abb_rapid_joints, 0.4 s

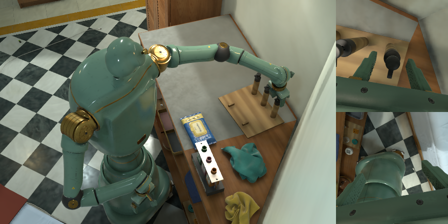R joints 19 36 -53 117 69 -115 96, 300 -169 764, 0 0 -100, 0 -100 0, 110. L joints 78 60 -74 52 101 -93 86, 527 610 946, 8 18 -98, 91 -42 0, 58. Torso joints 354. Base. Camera 873 -654 2423, -39 46 -79, 77 63 -2
T_ROB_R: MoveAbsJ [18.7,36.0,-53.2,117.0,69.5,-115.0,95.9], vmax, fine, tool0;
T_ROB_R: g_MoveTo 110.0;
T_ROB_L: MoveAbsJ [77.6,60.1,-74.4,52.2,100.8,-92.7,85.5], vmax, fine, tool0;
T_ROB_L: g_MoveTo 57.9;
Set_torso [353.9];
Set_base [0.0,0.0,0.0];

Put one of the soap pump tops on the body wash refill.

T_ROB_R: MoveAbsJ [18.8,36.0,-53.2,117.0,69.5,-115.0,95.9], vmax, fine, tool0;
T_ROB_L: MoveAbsJ [76.2,58.6,-74.2,49.2,99.7,-90.0,83.1], vmax, fine, tool0;
Set_base [0.0,-0.1,0.0];
